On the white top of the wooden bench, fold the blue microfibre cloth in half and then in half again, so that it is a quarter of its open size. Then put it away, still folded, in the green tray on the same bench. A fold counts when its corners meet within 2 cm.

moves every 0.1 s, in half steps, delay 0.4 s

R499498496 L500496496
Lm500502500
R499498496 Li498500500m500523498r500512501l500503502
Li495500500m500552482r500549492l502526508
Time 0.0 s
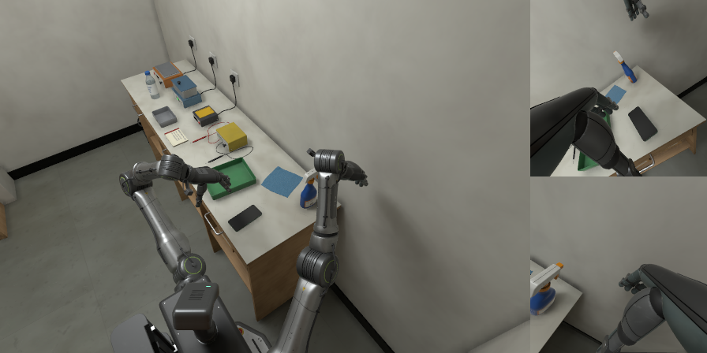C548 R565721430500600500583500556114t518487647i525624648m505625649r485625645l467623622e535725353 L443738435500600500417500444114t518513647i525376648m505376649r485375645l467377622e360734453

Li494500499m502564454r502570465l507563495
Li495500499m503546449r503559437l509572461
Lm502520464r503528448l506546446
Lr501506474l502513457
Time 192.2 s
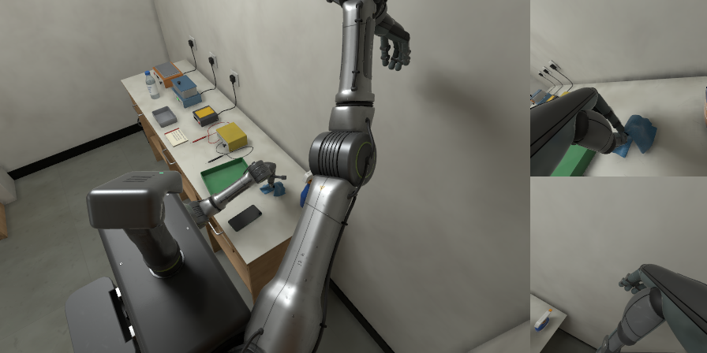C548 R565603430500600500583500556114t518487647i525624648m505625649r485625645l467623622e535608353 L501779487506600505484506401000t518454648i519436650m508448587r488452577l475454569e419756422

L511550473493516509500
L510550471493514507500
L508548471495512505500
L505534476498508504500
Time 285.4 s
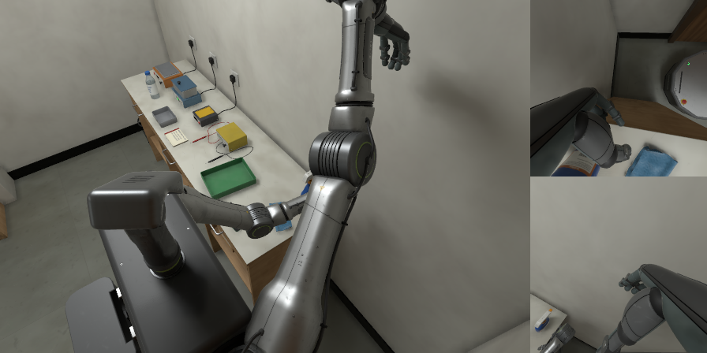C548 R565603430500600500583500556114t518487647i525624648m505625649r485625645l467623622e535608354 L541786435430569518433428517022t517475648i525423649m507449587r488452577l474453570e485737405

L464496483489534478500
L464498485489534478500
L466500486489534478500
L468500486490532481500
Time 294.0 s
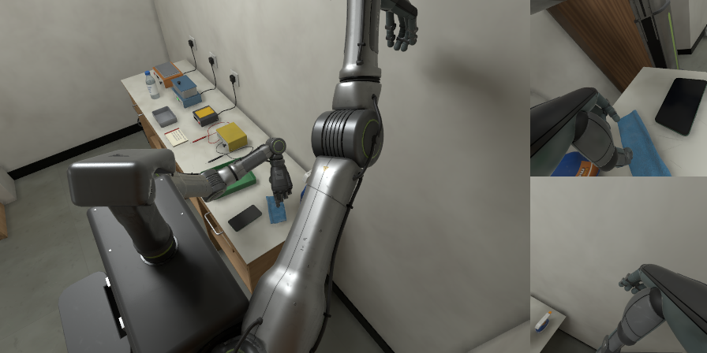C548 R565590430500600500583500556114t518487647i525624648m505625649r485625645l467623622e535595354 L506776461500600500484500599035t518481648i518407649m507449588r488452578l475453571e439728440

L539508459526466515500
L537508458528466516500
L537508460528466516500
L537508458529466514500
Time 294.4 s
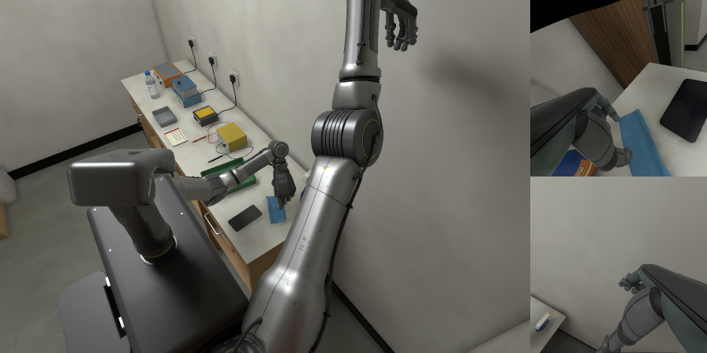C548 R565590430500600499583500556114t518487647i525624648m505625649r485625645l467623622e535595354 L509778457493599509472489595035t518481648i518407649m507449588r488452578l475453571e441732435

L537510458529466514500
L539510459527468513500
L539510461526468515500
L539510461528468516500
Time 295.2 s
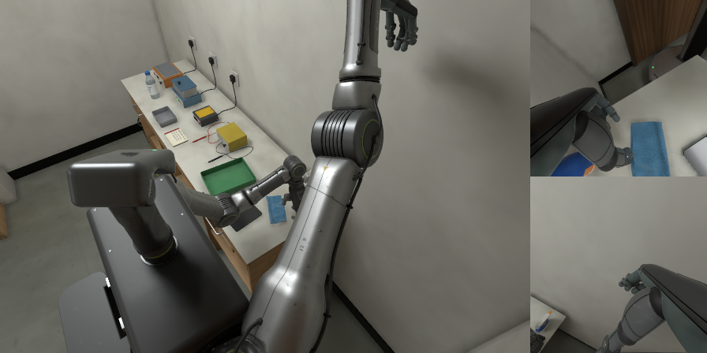C548 R565590430500600500583500556114t518487647i525624648m505625649r485625645l467623622e535595354 L520781447470591529446459573035t518481648i518407649m507449588r488452578l475453571e453738418

L526506473519478510500
L514502484
L505498493506496501500
hold
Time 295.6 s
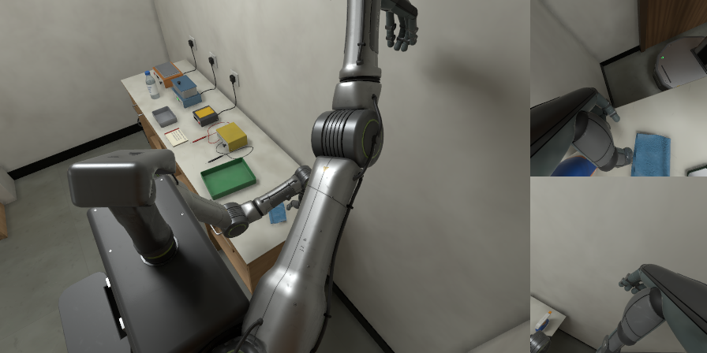C548 R565590430500600500583500556114t518487647i525624648m505625649r485625645l467623622e535595354 L526783441454581535438442552035t518481648i518407649m507449588r488452578l475453571e464738404

hold
hold
L485492504493510493500
L470486510486520486500
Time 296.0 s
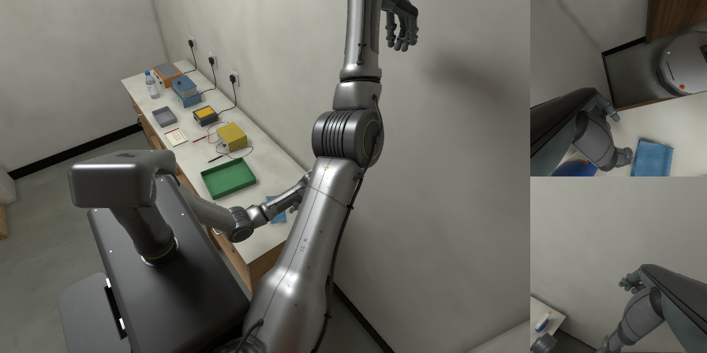C548 R565590430500600500583500556114t518487647i525624648m505625649r485625645l467623622e535595354 L528784440450578536436438546035t518481648i518407649m507449588r488452578l475453571e466738401

L455482519478530481500
L451480520476532479500
L451482524474534479500
L453482524474534479500
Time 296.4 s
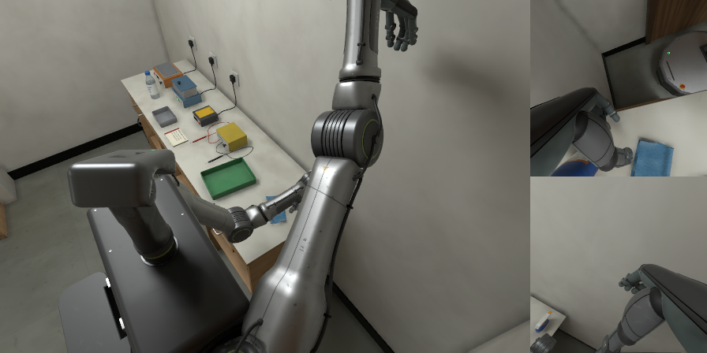C548 R566590430500600500583500556114t518487647i525624648m505625649r485625645l467623622e535595354 L528783440452580536437440549035t518481648i518407649m507449588r488452578l475453571e466738401

L454486528474534481500
L458488531474536483500
L459492535474536485500
L461494539473536487500
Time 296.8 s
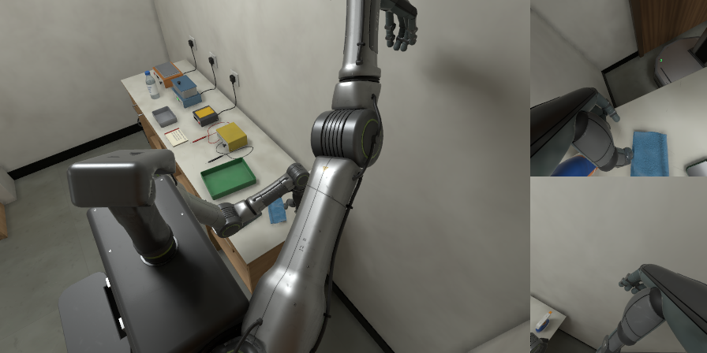C548 R565590430500600500583500556114t518487647i525624648m505625649r485625645l467623622e535595354 L520781444470590532442456568035t518481648i518407649m507449588r488452578l475453571e452741411

L460496543473536489500
L462498546471536490500
L464498548471536490500
L466500548471536490500
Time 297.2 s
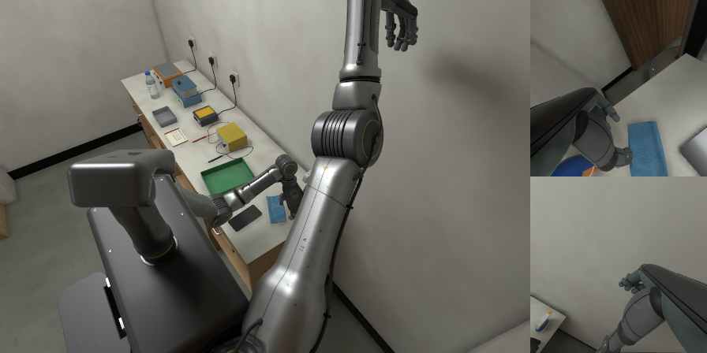C548 R566590430500600500583500556114t518487647i525624648m505625649r485625645l467623622e535595354 L514780449485596524454472584035t518481648i518407649m507449588r488452578l475453571e443739422

L466500548473536489500
L470502545475534491500
L478500533483526494500
hold
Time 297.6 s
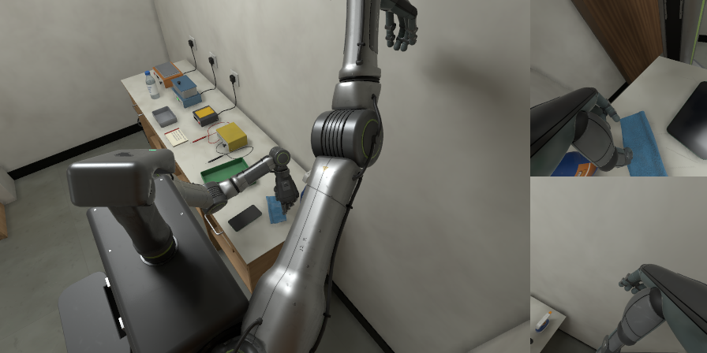C548 R565590430500600500583500556114t518487647i525624648m505625649r485625645l467623622e535595354 L509780456494599511471488595035t518481648i518407649m507449588r488452578l475453571e439734433

L496496503496506498500
hold
hold
L498498498
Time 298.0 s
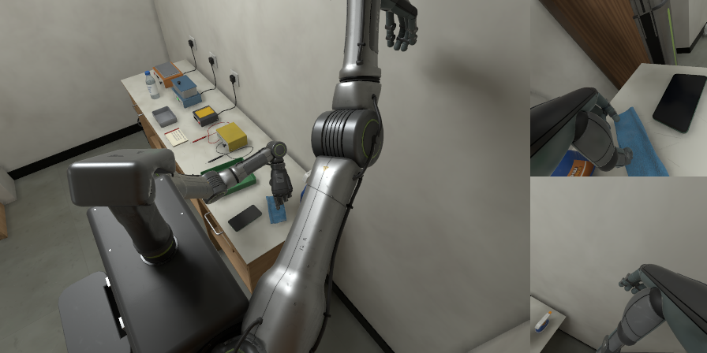C548 R565590430500600500583500556114t518487647i525624648m505625649r485625645l467623622e535595354 L505781462499600500486500599035t518481648i518407649m507449588r488452578l475453571e440728439

L498508498
L498526498
L499544496
L499554496
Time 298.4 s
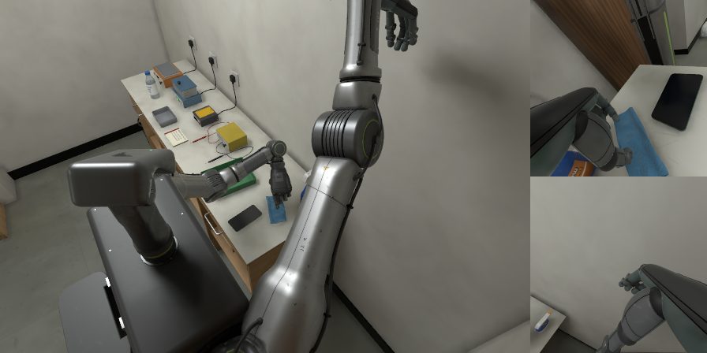C548 R565590430500600500583500556114t518487647i525624648m505625649r485625645l467623622e535595354 L505781462500600499487501599035t518481648i518407649m507449588r488452578l475453571e440728440

L499550496
L498540498
L498526498
L498516498
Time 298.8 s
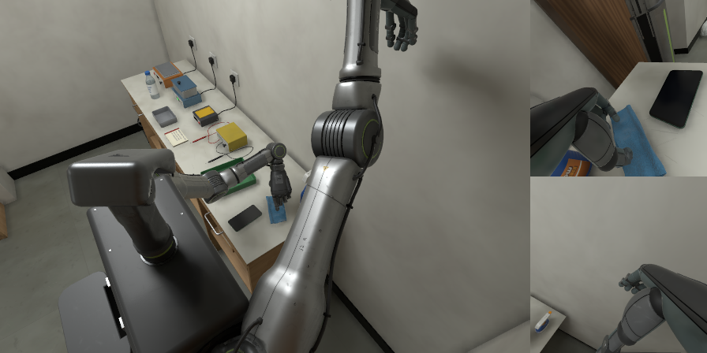C548 R565590430500600500583500556114t518487647i525624648m505625649r485625645l467623622e535595354 L505787462500600499487501599035t518481648i518407649m507449588r488452578l475453571e441729438

L498510498
hold
hold
hold
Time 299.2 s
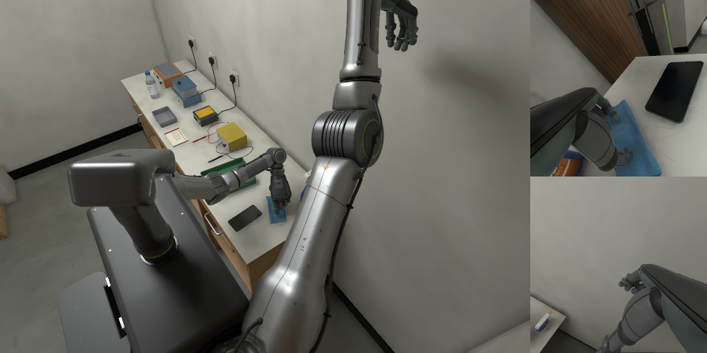C548 R565590430500600500583500556114t518487647i525624648m505625649r485625645l467623622e535595354 L505793462500600499487501599035t518481648i518407649m507449588r488452578l475453571e442729437

hold
hold
Li500501500
hold
hold
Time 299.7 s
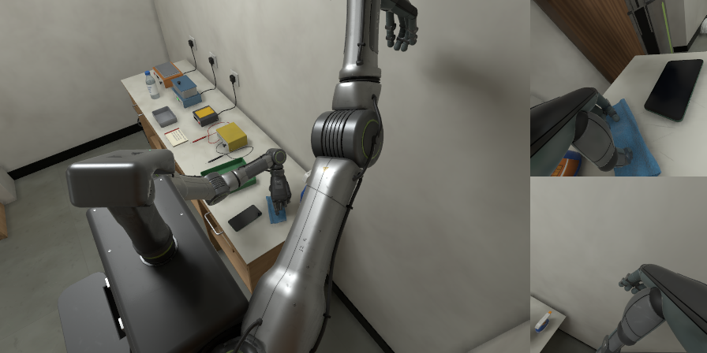C548 R565590430500600500583500556114t518487647i525624648m505625649r485625645l467623622e535595354 L505793462500600500487500599036t518481648i518407649m507449588r488452578l475453571e442729437

Lt500496500i500503500
Lt500495500i500505500
hold
Lt500496500i500505500
Lt500496500i500505500
hold
Lt500496500i500505500
Lt500496500i500505500
Li500505500
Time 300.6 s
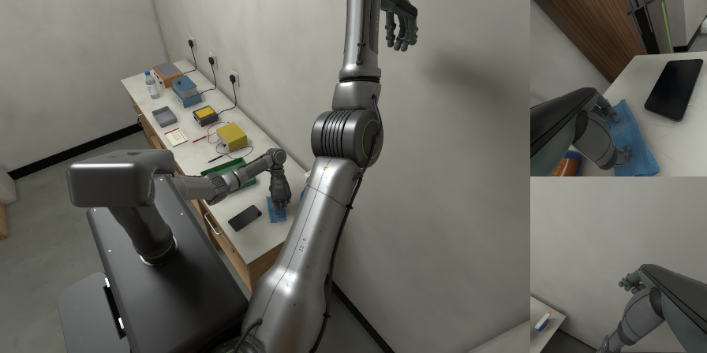C548 R565590430500600500583500556114t518487647i525624648m505625649r485625645l467623622e535595354 L505793462500600500487500599029t517477648i518412649m507449588r488452578l475453571e443729437

L499504496t500496500i500505500
Lt500496500i500505500
Lt500495500i500506500
Lt501495500i501506500
L498504498t501495500i501507500
Lt501495500i501507500
Lt500495500i500507500
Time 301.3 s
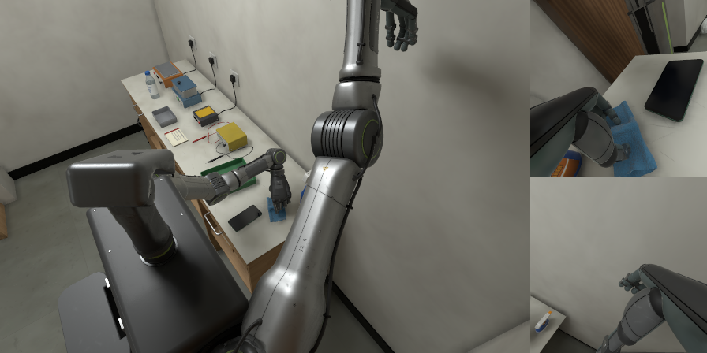C548 R565590430500600500583500556114t518487647i525624648m505625649r485625645l467623622e535595354 L505793462500600499487501599022t517473648i517416649m507449588r488452578l475453571e443729437

Lt500495500i500507499
Lt500495500i500508499
Lt500495500i501508500
Lt500495500
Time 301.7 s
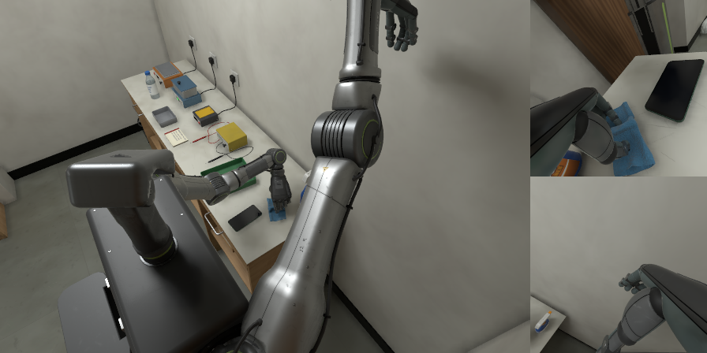C548 R565590430500600500583500556114t518487647i525624648m505625649r485625645l467623622e535595354 L505793462500600499487501599015t518468648i518421650m507449588r488452578l475453571e443729438

Lt500495500i501506500
Lt500495500
Lt500494498i501509497
Lt502483494i503519493m500500497r500500497l500500497
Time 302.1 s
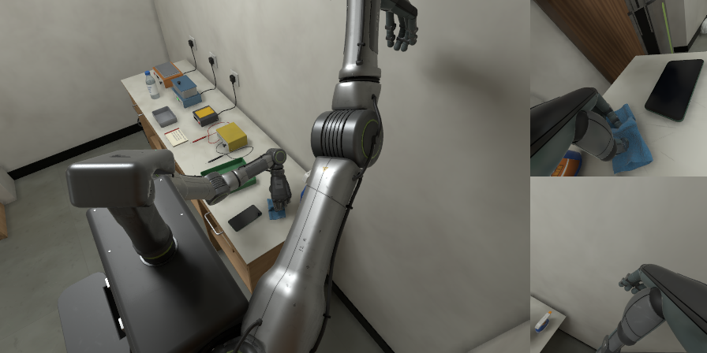C548 R565590430500600500583500556114t518487647i525624648m505625649r485625645l467623622e535595354 L505793462500600499487501599006t518463648i518428650m507449588r488452578l475453571e443729438

Lt503477491i505525490m500500496r500500496
Lt502481493i504520492l501500497
Lt502482494i503518493m500500496r500500497l501499497
Lt501485495i502514494m500500496r500500497l501499497
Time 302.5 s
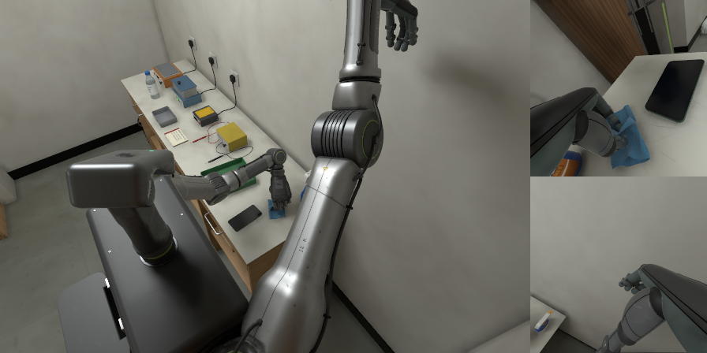C548 R565590430500600500583500556114t518487647i525624648m505625649r485625645l467623622e535595354 L505793462500600499487501599000t518456647i519436649m507449588r488452578l475453571e443729438

Lt500488496i498511495r500500497l500500497
Lt501491497i501508497m500500496r500500497l500500497
Lt501493498i501506498r499499497
Lt502494498m500500496r499499497l500499497
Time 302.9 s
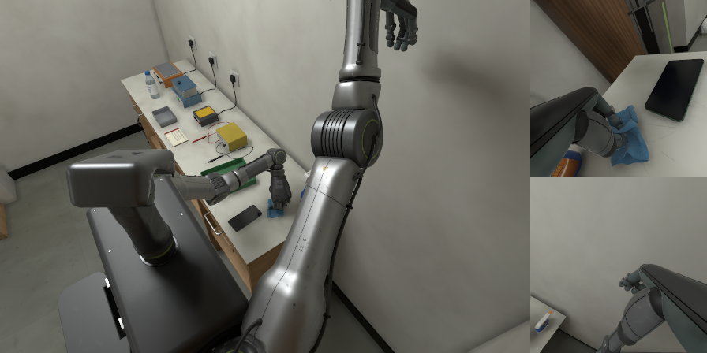C548 R565590430500600500583500556114t518487647i525624648m505625649r485625645l467623622e535595354 L505793462500600499487501599000t518456648i522438649m507448583r489452574l475453567e443729438

L500498498502500500500t501495499i500505499m500499497
L498476498506500501500r500498499l500499499
L498452502512500501500t501495499m500499500
L497432510524500503500i501504499m500500502r500499501l500500501
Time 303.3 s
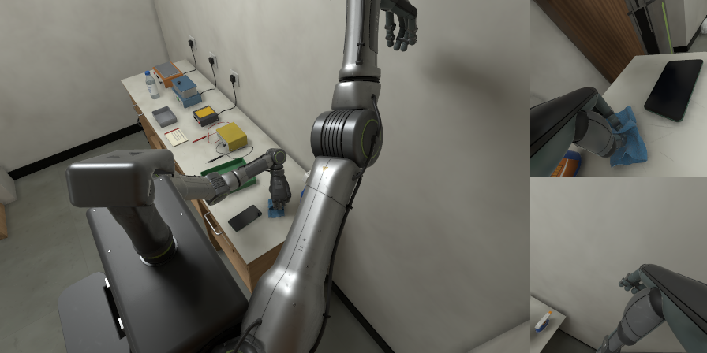C548 R565590430500600500583500556114t518487647i525624648m505625649r485625645l467623622e535595354 L505793462500600499487501599000t517456647i520437649m507448579r489452570l475452564e443729437

L496428518536500504500t501496499i500503499m500500503r500500502l501501502
L495442526544500505500t501497499i500502499m500501504r500501503l501501503
L496458532548500506500m500501504r500501504l501501503
L495474538550500506500t501498500i500501500m500500504l500501503
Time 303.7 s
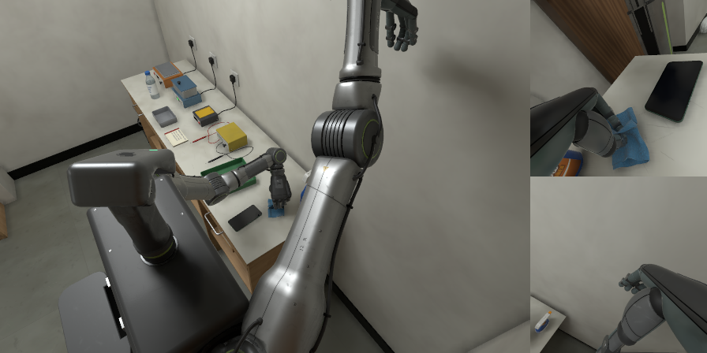C548 R566590430500600499583501556114t518487647i525624648m505625649r485625645l467623622e535595353 L505789462499600503487497599000t517456648i520437649m507447576r488450569l474451562e440730437

L495484540548500506500m500500504r500501503l500501503
L496490530536500504500
Lm500500502r500500502l500500502
Lm500500502r500500502
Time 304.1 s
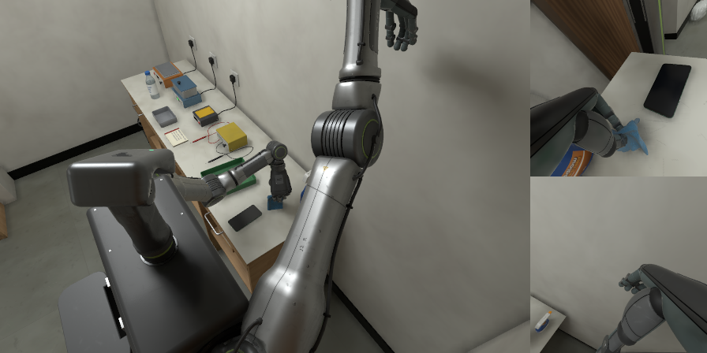C548 R565590430500600500583500556114t518487647i525624648m505625649r485625645l467623622e535595354 L504780468497596526487474596000t517456648i520437649m507448581r488451572l475453565e438732435

L498496498
Ll501500501
Lm500500501r500500501
hold
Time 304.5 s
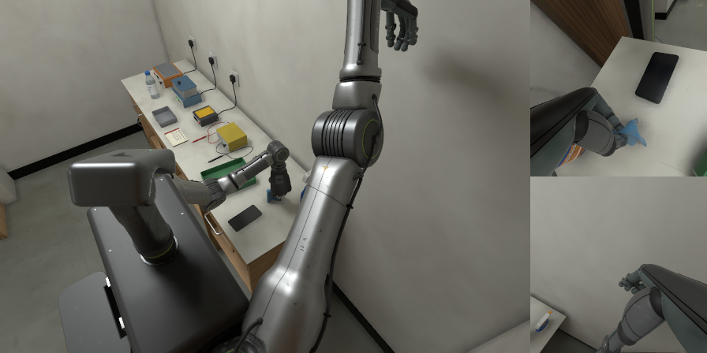C548 R565590430500600500583500556114t518487647i525624648m505625649r485625645l467623622e535595354 L503779474494590543488457589000t517456648i519437650m507448585r488452575l474453568e438734433

hold
hold
L500506482504500500500
L502516466506500501500
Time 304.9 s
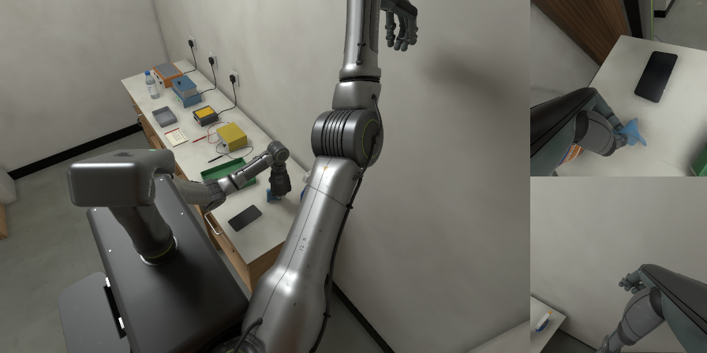C548 R565590430500600500583500556114t518487647i525624648m505625649r485625645l467623622e535595354 L503779474494590544488456589000t517456648i519437650m507448587r488452577l475453569e438734433

L504520450506500501500
L507518442
L507516442
L507518444496500500500
L505522448490500499500
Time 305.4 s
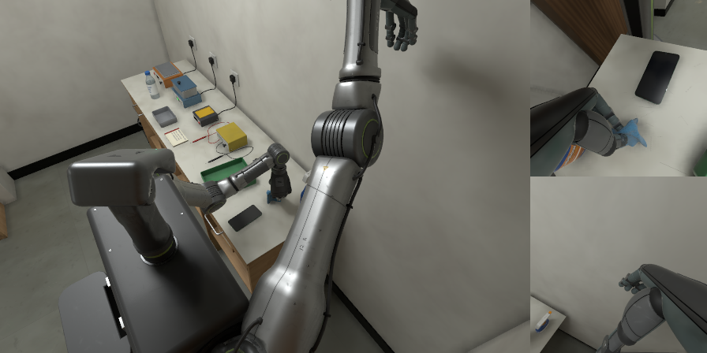C548 R565590430500600499583500556114t518487647i525624648m505625649r485625645l467623622e535595354 L504781470494589545488454588000t517456648i519437650m507448587r488452577l475453569e439736429

L504526450484500498500
L504528454476500497500
L504530454468500496500
L503528458462500495500
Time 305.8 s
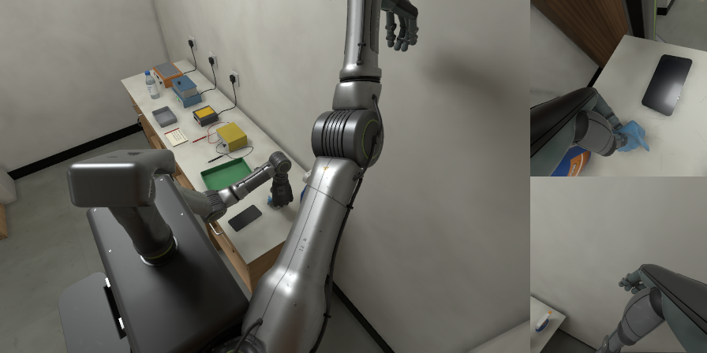C548 R566590430500600500583500556114t518487647i525624648m505625649r485625645l467623622e535595354 L505784462494589545488455589000t517456648i519437650m507448587r488452577l475453569e439740422

L503526464460500495500
L503518474470500496500
hold
hold
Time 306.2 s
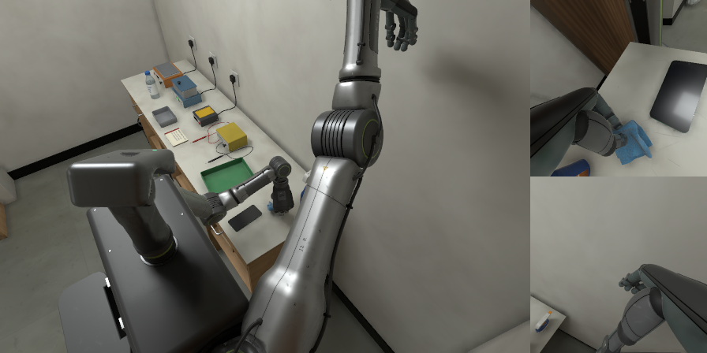C548 R565590430500600500583500556114t518487647i525624648m505625649r485625645l467623622e535595354 L506789455495594533488466593000t518456648i519437650m507448587r488452577l475453569e439741421

hold
hold
hold
L495464509498496500500
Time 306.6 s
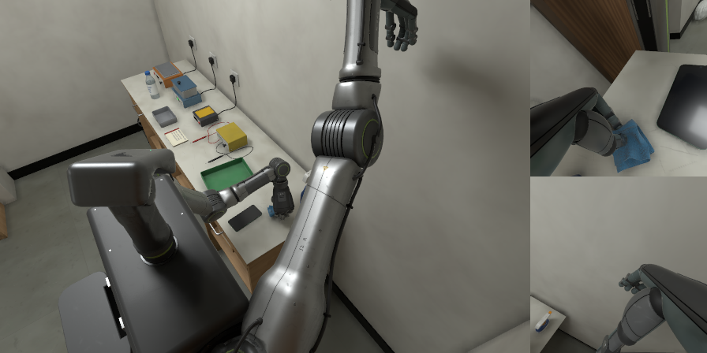C548 R565590430500600500583500556114t518487647i525624648m505625649r485625645l467623622e535595354 L507792451497598518487482597000t518456648i519437650m507448587r488452577l475453569e439739424

L493430521500494500500
L490400529500486500500
L488390529500478500500
L485386526500470500500
L485390524500468500500
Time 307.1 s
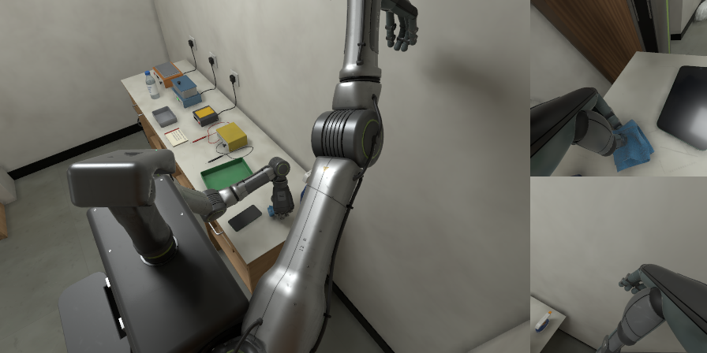C548 R566590430500600500583500556114t518487647i525624648m505625649r485625645l467623622e535595354 L506788452497598518486482597000t518456648i519437650m507448587r488452577l475453569e438738426

L488420517500476500500
L493454507
hold
hold
